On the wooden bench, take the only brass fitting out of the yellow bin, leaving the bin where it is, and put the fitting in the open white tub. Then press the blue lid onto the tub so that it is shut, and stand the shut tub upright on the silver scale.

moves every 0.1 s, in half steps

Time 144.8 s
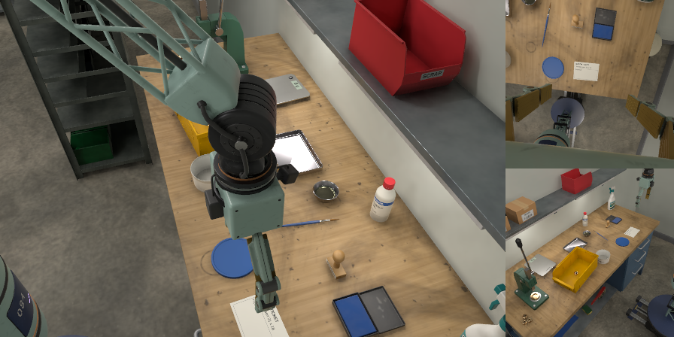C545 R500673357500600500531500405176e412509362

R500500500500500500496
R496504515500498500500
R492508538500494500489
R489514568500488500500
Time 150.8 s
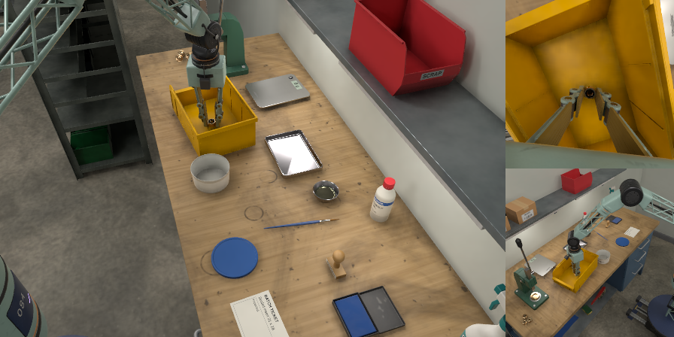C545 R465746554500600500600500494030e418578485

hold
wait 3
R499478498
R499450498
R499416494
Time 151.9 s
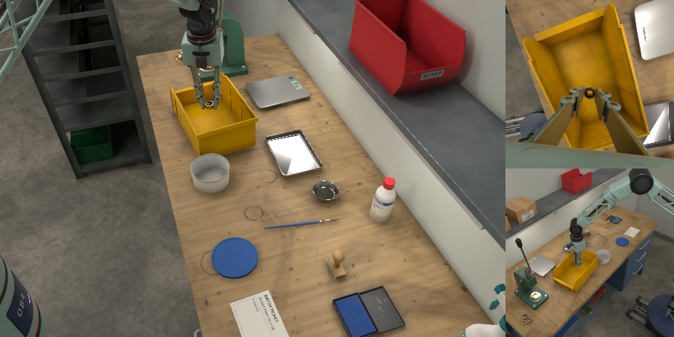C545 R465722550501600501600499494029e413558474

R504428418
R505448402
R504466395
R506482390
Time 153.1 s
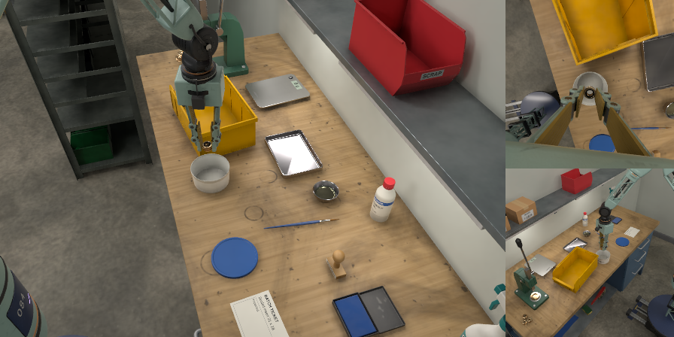C545 R468716487500600501600500494029e419534440

R501538484
R500520496
R500506500
hold
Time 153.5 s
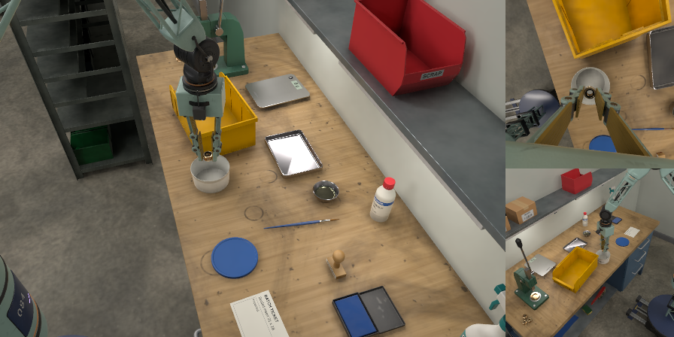C545 R468721484500600500600500494029e421537442

hold
R501518502
R502538504
R502560504
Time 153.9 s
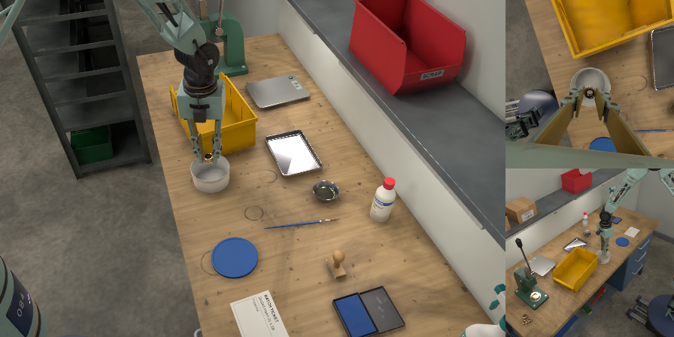C545 R469724485500600500600500494029e423540444

R501568502
R501568502
R500556500
R499540498
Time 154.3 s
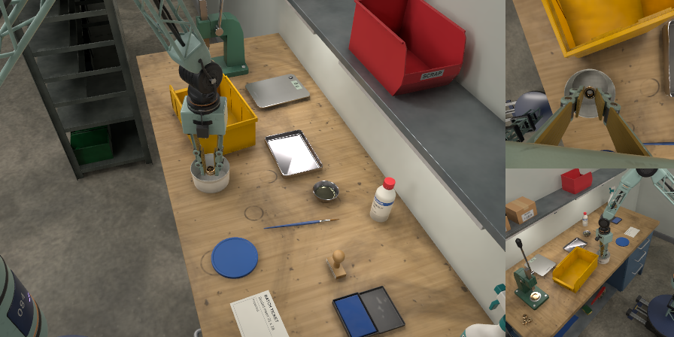C545 R469738485499600499600501494029e429549450

R499532498
R500526500
R500520500500500500514
R500512500500500500512
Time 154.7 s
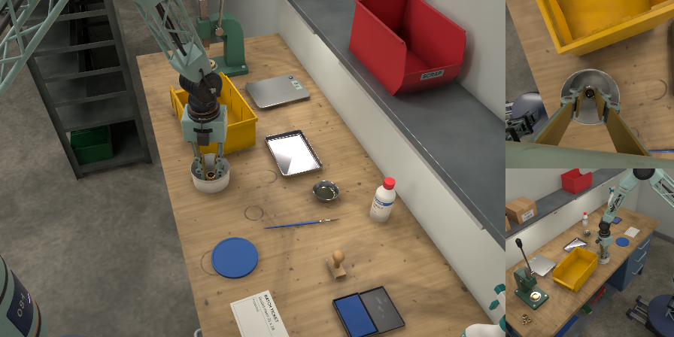C545 R469745485500600500600500494029e432553452

hold
hold
hold
hold
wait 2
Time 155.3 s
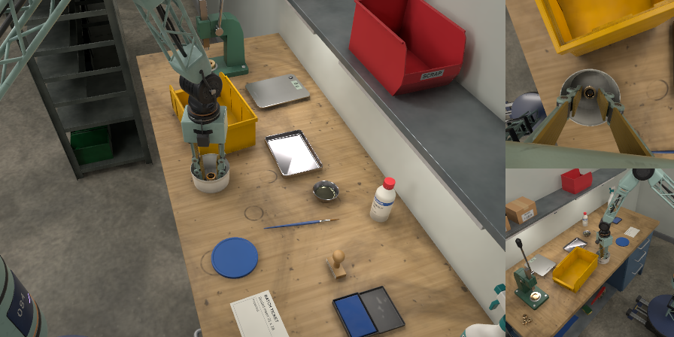C545 R469745485500600500600500494042e432554452

R500478500
R500452500
R500422500
R502410495500500500514
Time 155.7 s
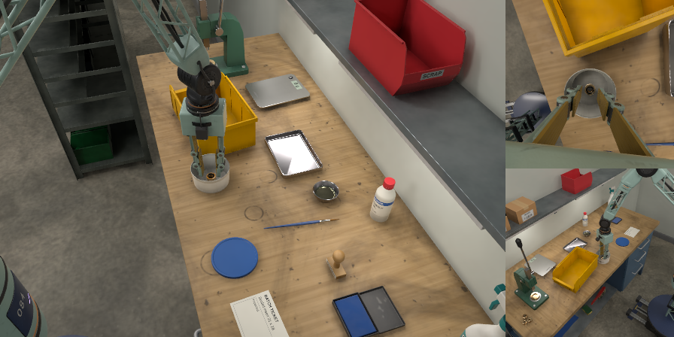C545 R469736485500600500600500494042e428547448

R509424464
R519450430498500501531
R525478407
R525490398499500503538
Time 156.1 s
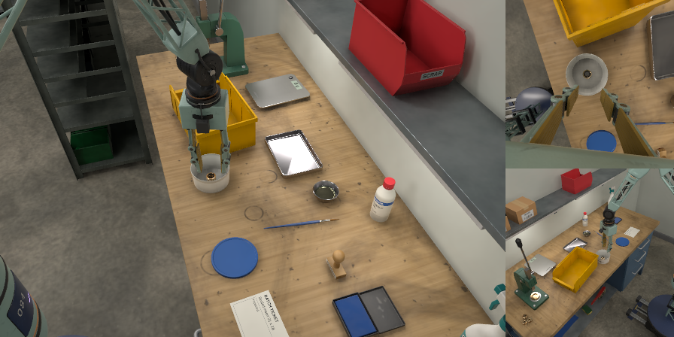C545 R472724473501600500600499494066e426537436

R526498395
R528500395498500501527
R525498394
R528500395497500499525
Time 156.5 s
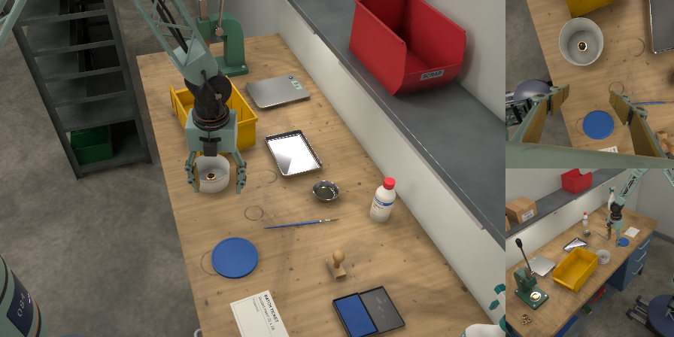C545 R478723451500600502600500494107e432534422

R526504395
R526506395496500500525
R525508394
R525514398496500500519
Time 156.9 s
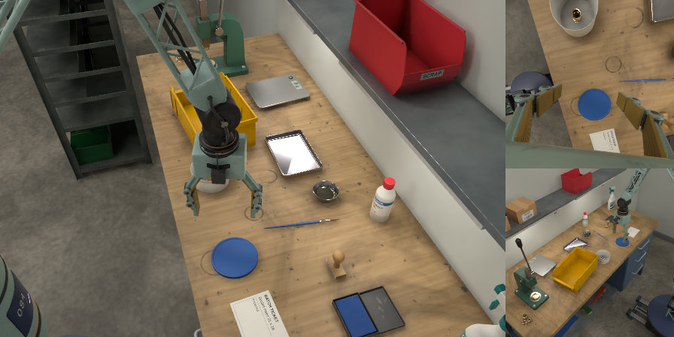C545 R484724428500600502600501494141e438533408

R523522411
R519530426497500499504
R513534454
R506530477
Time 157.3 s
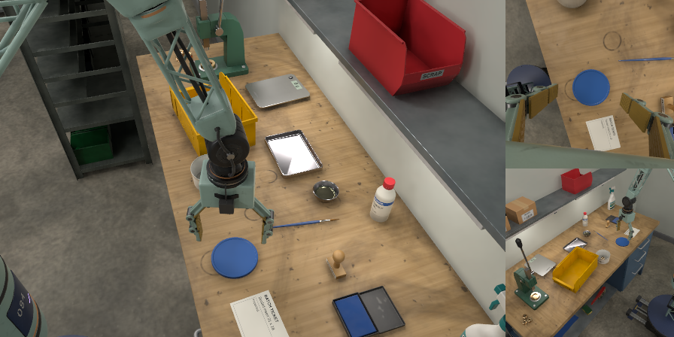C545 R488729413499600502600501495154e445537398

R499518494495502498500
R499508498
hold
R500500500
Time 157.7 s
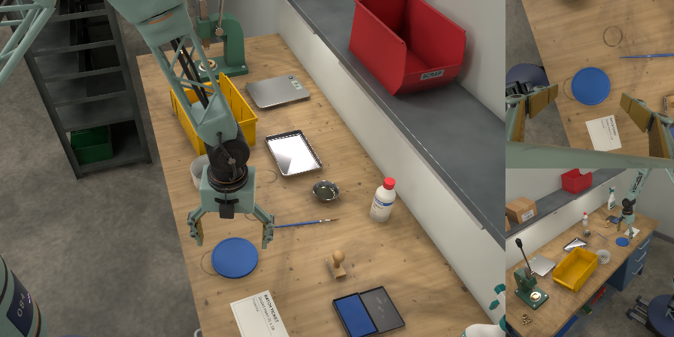C545 R489732412500600500600500494154e446538399

R499504498500500500503
R500522500500500500503
R503544501500500500496
R505560502
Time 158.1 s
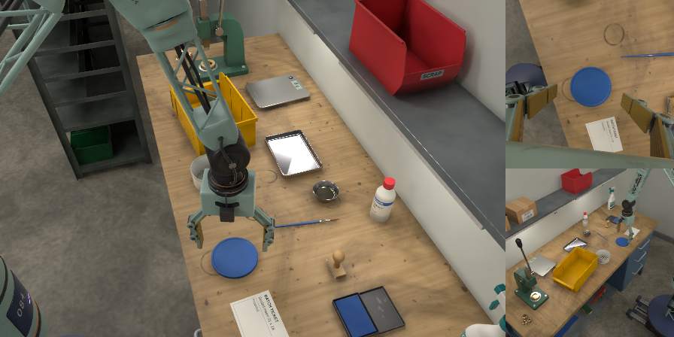C545 R489735412500600500600500494157e450542400

R503566501
R503556501
R501538502
R500516500
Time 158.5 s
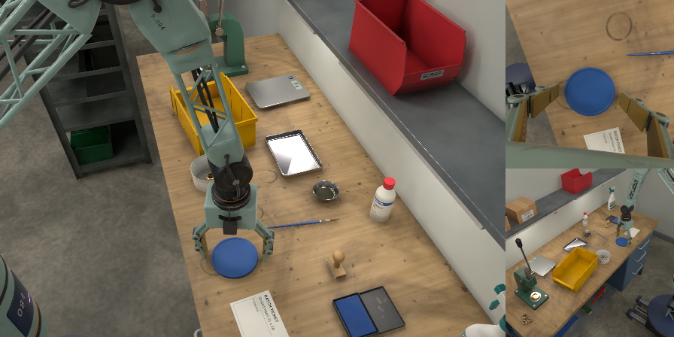C545 R489749412499600500600501494150e457551402

R500504500
hold
R500500500500500500460
R500500500500500500460
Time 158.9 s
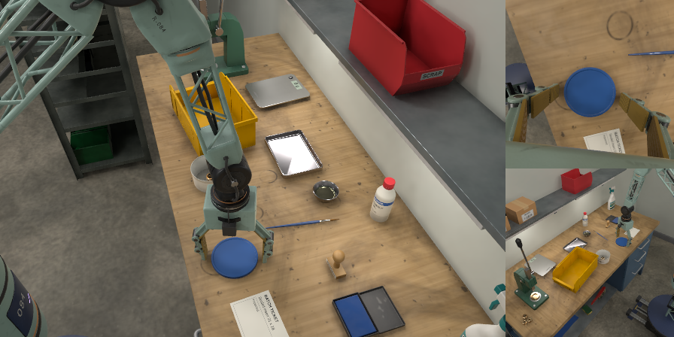C545 R489749412500600500600500494150e458551403

R500500500500500500460
R500500500500500500460
R500500500500500500460
R500500500500500500490
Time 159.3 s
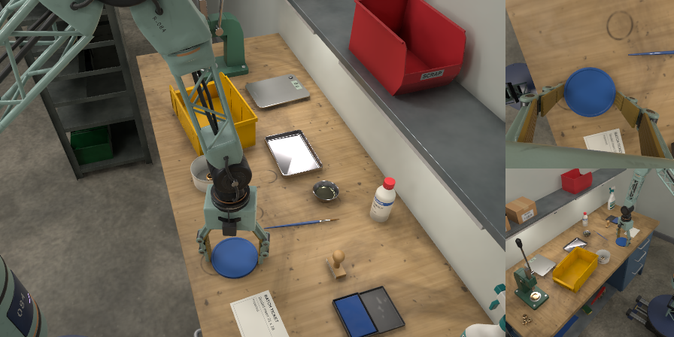C545 R489749412500600500600500494129e458551402

R500502500500500500490
R500502500500500500490
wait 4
R501480502
R499458507
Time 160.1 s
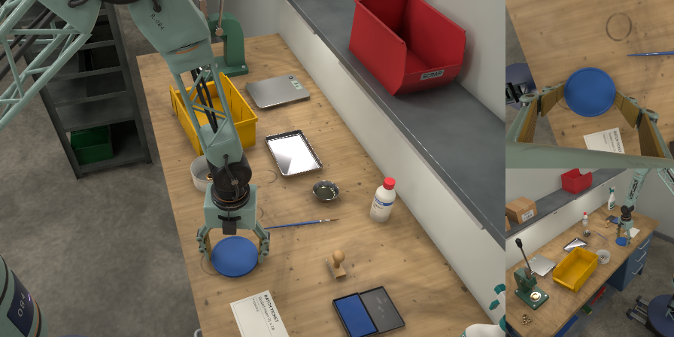C545 R489747412500600500600500494129e457550402

R493434521
R488426539
R484430562
R479444580
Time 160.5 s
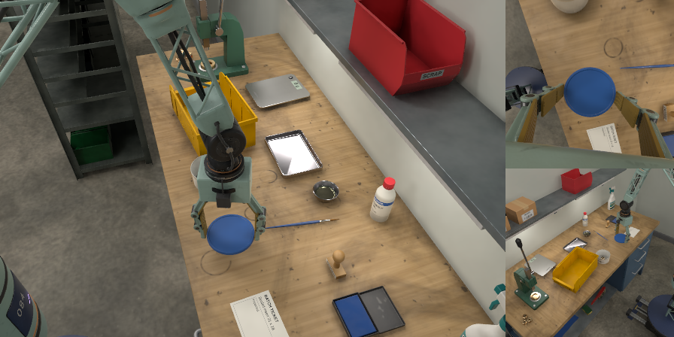C545 R487733420501600500600499493129e445539405

R477464592
R474476596501498502500
R476488599
R474494600
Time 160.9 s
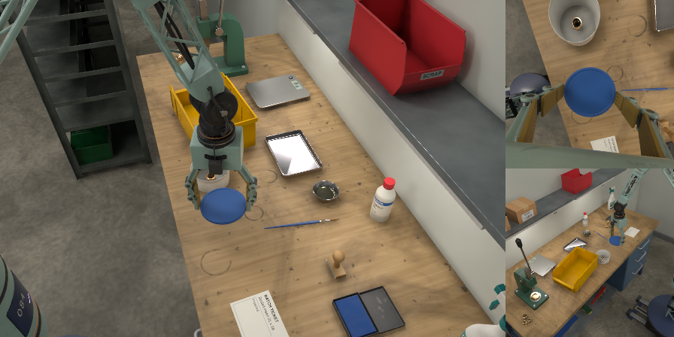C545 R482727440501600499600499494129e436536418

R473498598
R474500596
R477502585
R481502574
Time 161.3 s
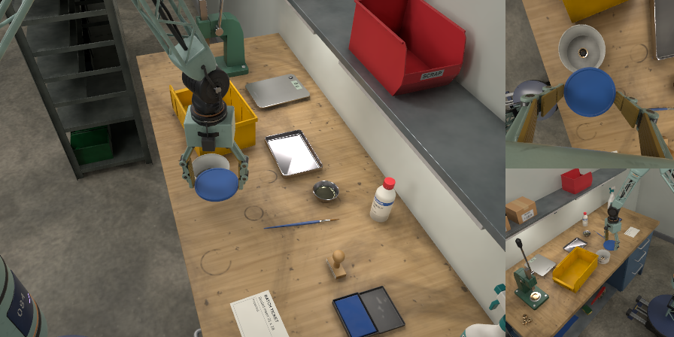C545 R475727462500600498600499494129e431537430

R486500556
R489502537
R495502518
hold
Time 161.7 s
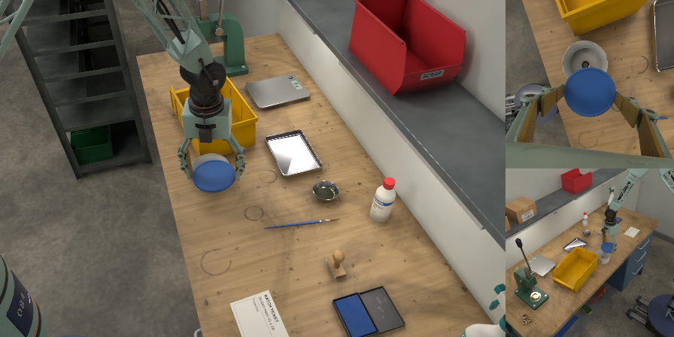C545 R473727468500600499600500494129e428539435

hold
hold
R496502515498500501500
R493506535496500500500
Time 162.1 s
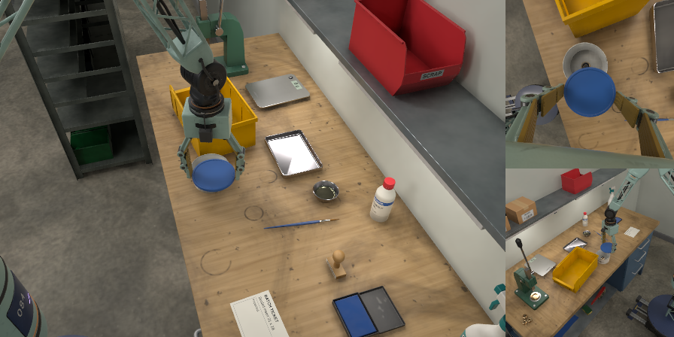C545 R473727470500600500600500494129e429539435

R489510555491500500500
R486512565491500500500
R486510563493500499500
R489510555495500498500
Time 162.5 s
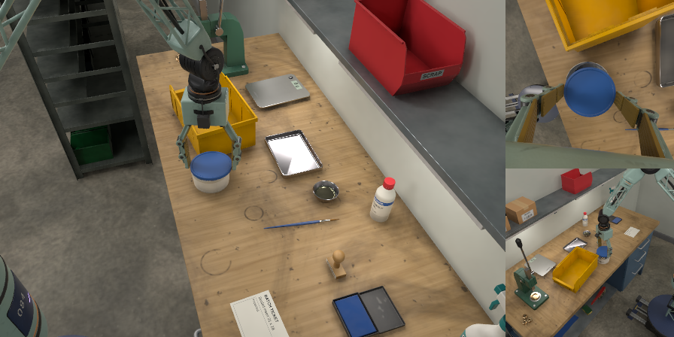C545 R470729483500600493600500494129e426544446

R491506540497500499500
R493508526
R498512510
R500516500
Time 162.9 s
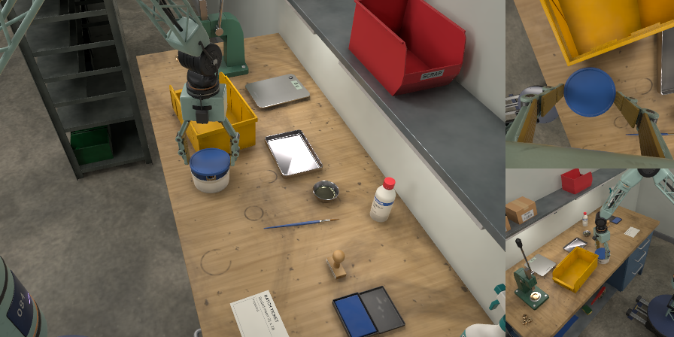C545 R469732488500600491600500494129e424547452

R498516492
R498508487
R501502488
R499502489
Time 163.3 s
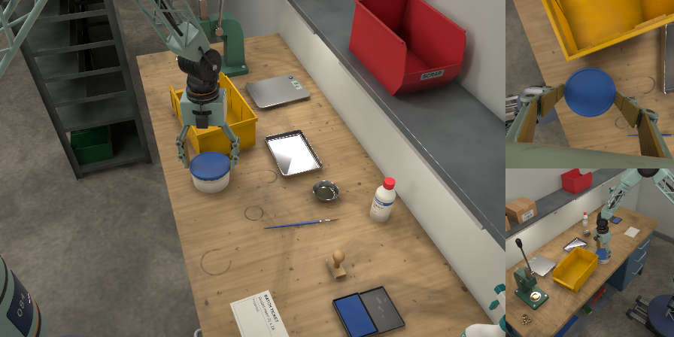C545 R469733486500600492600500494129e426547451

R498504492505500502500
R500506496511500499500
R501506497513500498500
R500508500511500499500
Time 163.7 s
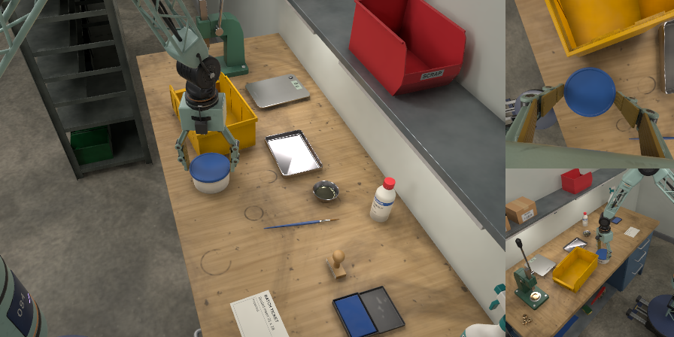C545 R469735485501600499600499494129e427546448

R499510498
R501514497
R500518500
R500522500
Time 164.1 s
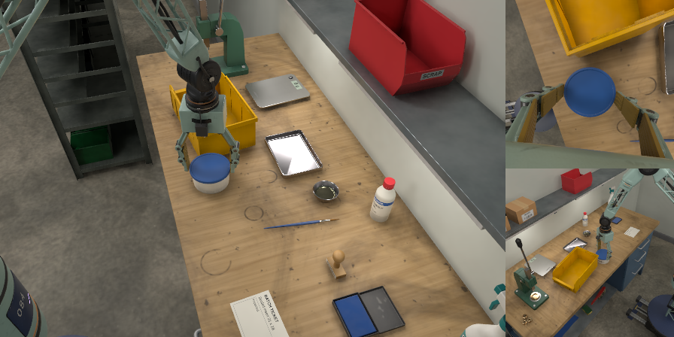C545 R469735485500600500600500494129e428546448

hold
hold
R501502502
hold
hold
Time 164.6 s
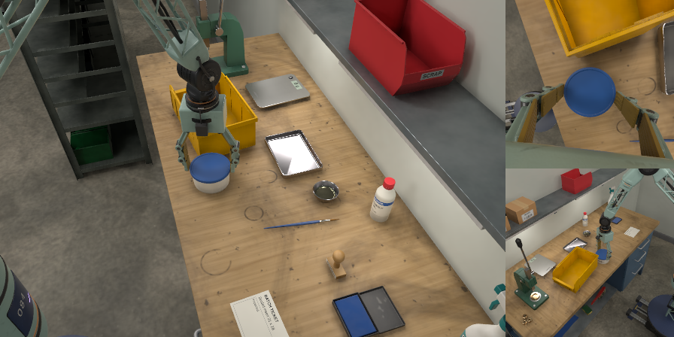C545 R469735485500600500600500494129e428546448

hold
hold
R500500500
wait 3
R500500500500500500519
hold
hold
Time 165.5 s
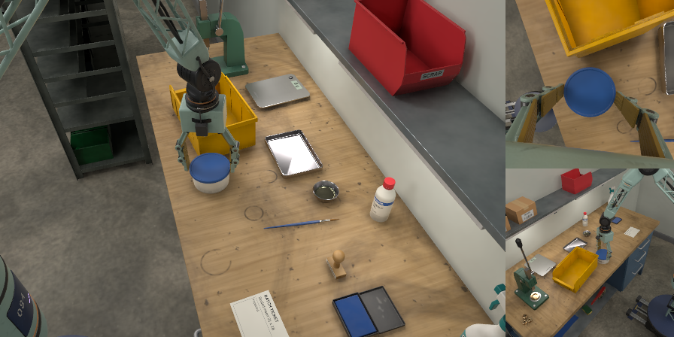C545 R469735485500600500600500494130e428546447

hold
hold
hold
R500502500
R500510500506500499500
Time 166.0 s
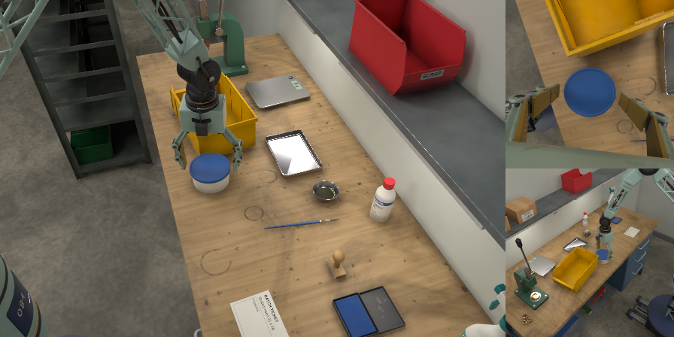C545 R469735485500600500600500494148e428546448

R499518498513500500500
R498516496515500499500
R499506498517500498500
R500500500517500498500
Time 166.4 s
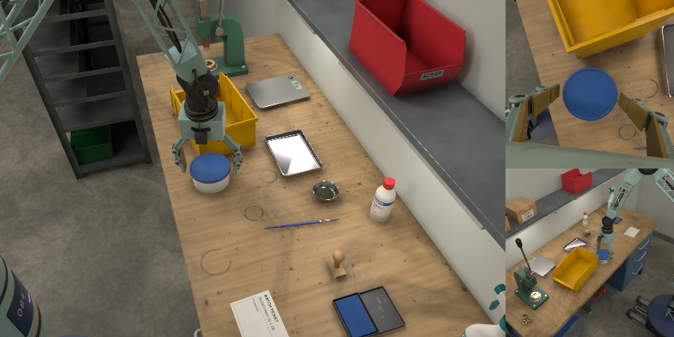C545 R469738485501599510600500494148e430546445

R501498497516500501500
R500500500514500502500
R500500500513500500500
R502500499513500500500
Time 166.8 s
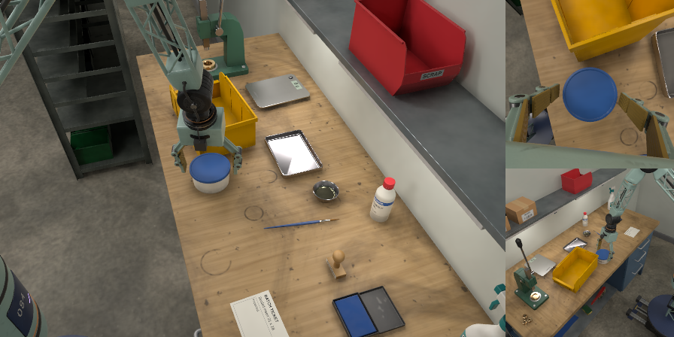C545 R469738485501598520600500494148e433546441

R500498500513500500500
R500498500513500500500
R500500500513500500500
R500502500515498499500
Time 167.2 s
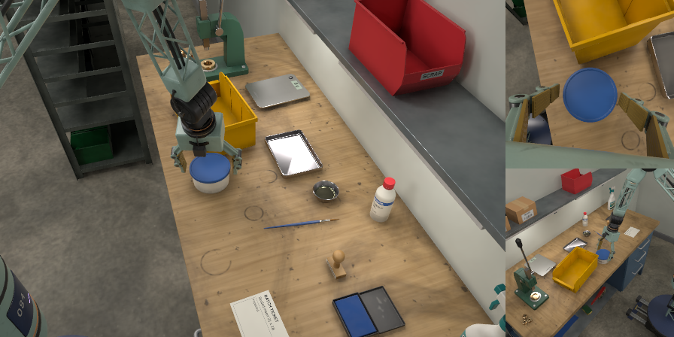C545 R468738484502596529600500494148e435546437

R500500500517498498500
R500498500518500500500
R502498499520500499500
R503500501520500499500
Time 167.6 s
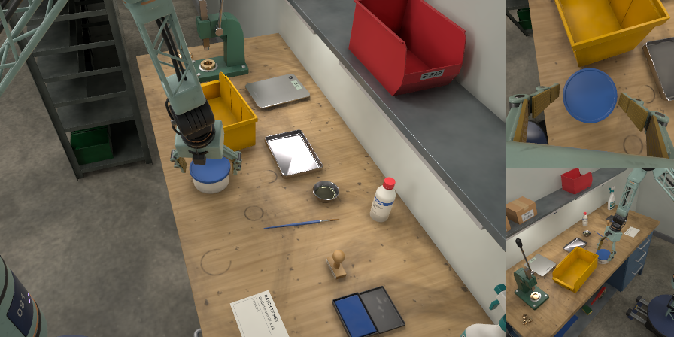C545 R469738484502592540600500494148e439547433

R502500499515500499500
hold
hold
R500500500500500500460
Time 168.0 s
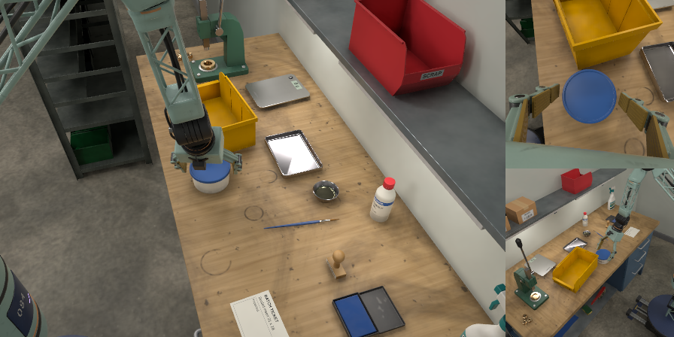C545 R469738484503589546600500494148e442548431

R500500500500500500460
R500500500500500500460
hold
R500500500500500500460
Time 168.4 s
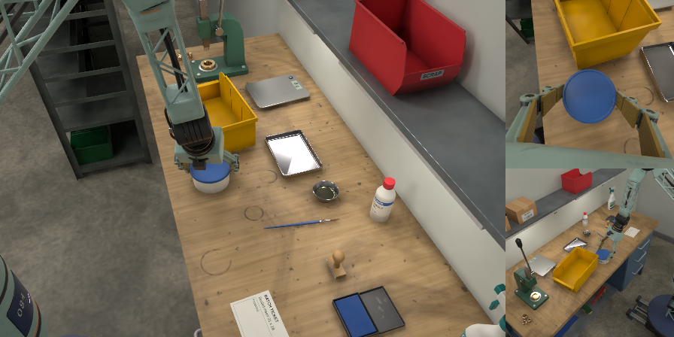C545 R469738484503589546600500494129e442548431

R498500501500500500490
R498502501500500500490
R500502500500500500490
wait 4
R503478496
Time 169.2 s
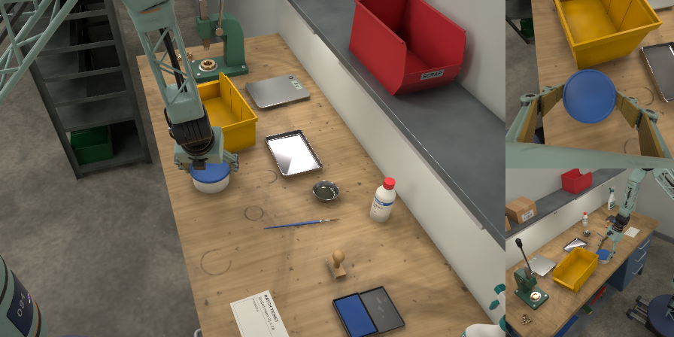C545 R469738484503589546600500494129e442548431

R503450492
R503418487
R505402488
R509392491499500503500
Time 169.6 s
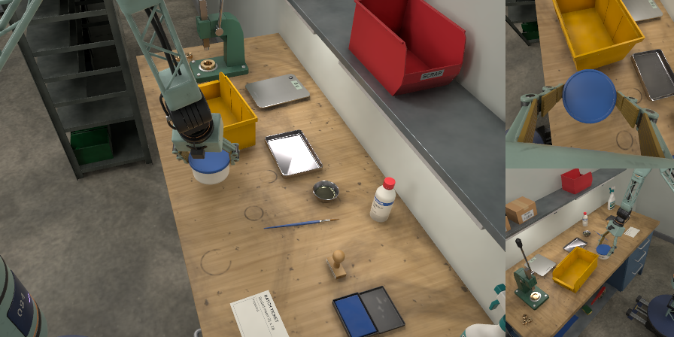C545 R470725483504589546600499494129e433536424

R513390498499502503500
R521402523499506503500
R529416550500508500500
R536442578500512500500
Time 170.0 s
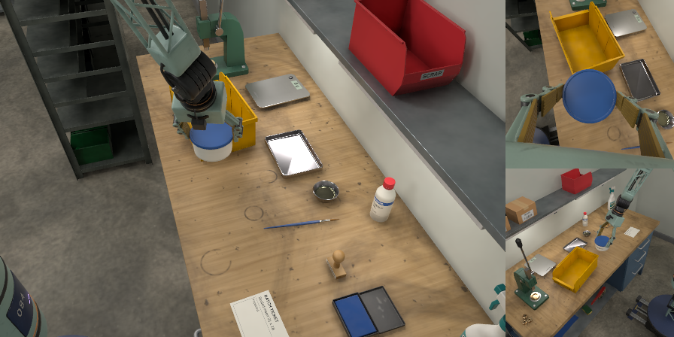C545 R474702487504589545599500490129e420524418

R540466594502516499500
R543486604501518497500
R542494607503516496500
R541494609504516496500
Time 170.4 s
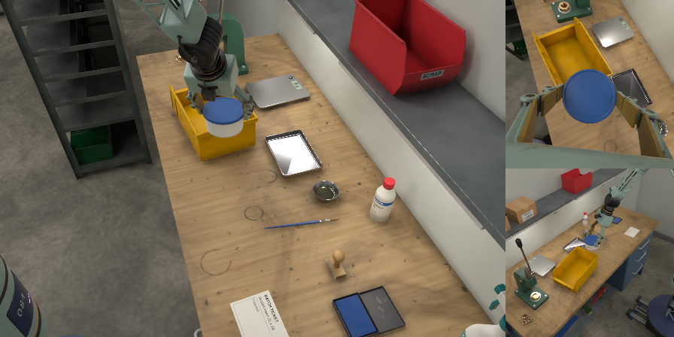C545 R481698504508590543598501480129e418527428

R540496607505518497500
R538498608505518497500
R538496608505518497500
R539496610504518496500
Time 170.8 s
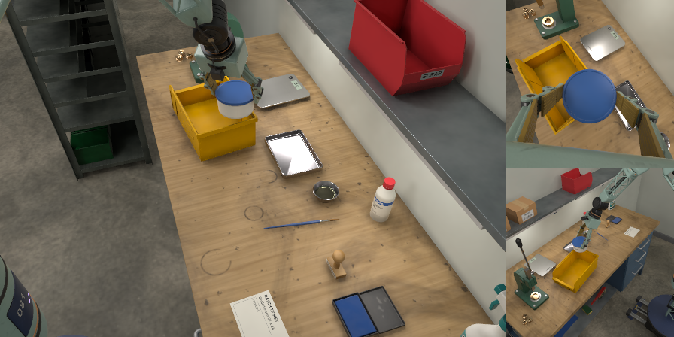C545 R490698530514590542594501467129e419535441

R540496607503518496500
R539498610504518496500
R538498608505518497500
R538500608504516496500
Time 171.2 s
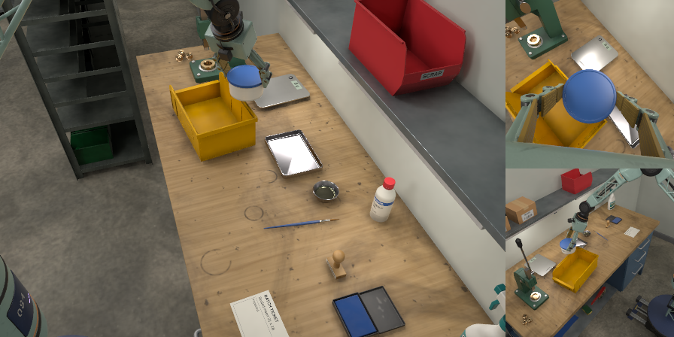C545 R498697552519590539589501455129e420545454

R537502607504516496500
R537510607504518496500
R536522603504516496500
R534542595504514496500
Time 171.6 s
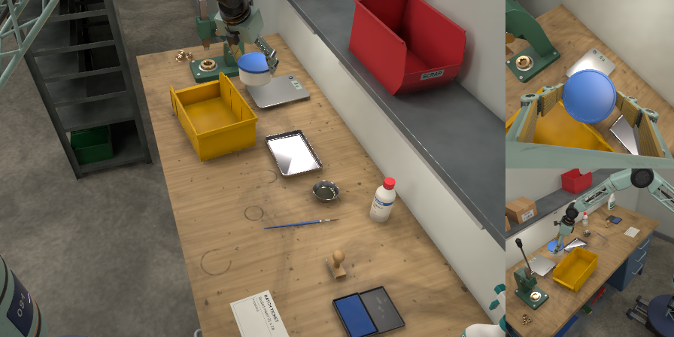C545 R506699574524590536583500444129e422559468

R530564583507514496500
R520576559507510496500
R512578534
R504562513504502496500
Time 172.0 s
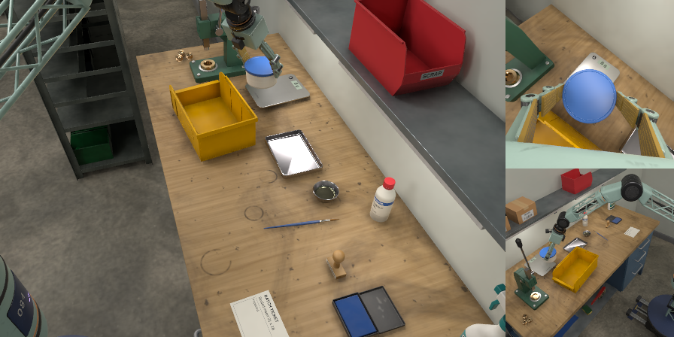C545 R511714588527590535579500439129e425577479

R499544503
R496524497
hold
hold
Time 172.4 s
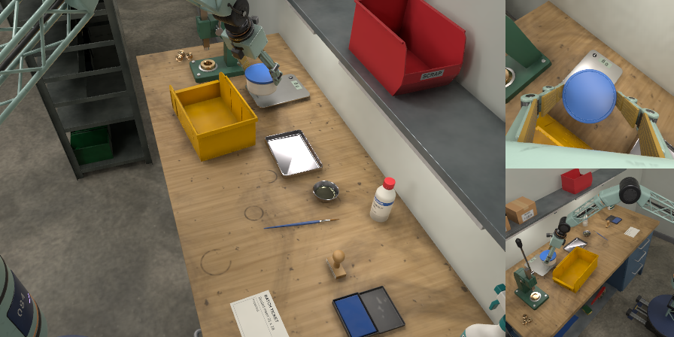C545 R511720588529589536578500438129e426580480

hold
hold
hold
hold
R510504515
